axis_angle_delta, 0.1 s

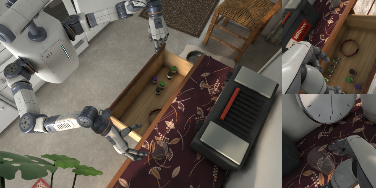R 694 -98 344, 53 65 -54, 71 -69 -14, 94, tips 16 -8 124, 21 101 126, 4 102 125, -13 102 122, -27 100 105. L 486 295 378, -7 -2 -100, -82 58 5, 39, tips 15 -10 125, 15 -83 126, 7 -44 74, -10 -40 66, -21 -39 60. Camera 804 -212 1053, -29 35 -89, 81 58 -3

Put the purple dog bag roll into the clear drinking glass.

right position: -1.5 0.4 -0.3; rotation: 0.86 0.51 -0.05 9.2; gripper: 9.5; thumb: 0.0 0.0 0.0; index: 0.0 0.0 0.0; middle: 0.0 0.0 0.0; ring: 0.0 0.0 0.0; little: 0.0 0.2 0.0
left position: 0.2 0.2 -1.6; rotation: -0.03 0.11 -0.99 6.0; gripper: 3.9; thumb: 0.0 0.0 0.0; index: 0.0 0.0 0.0; middle: 0.0 0.0 0.0; ring: 0.0 0.0 0.0; little: 0.0 0.0 0.0
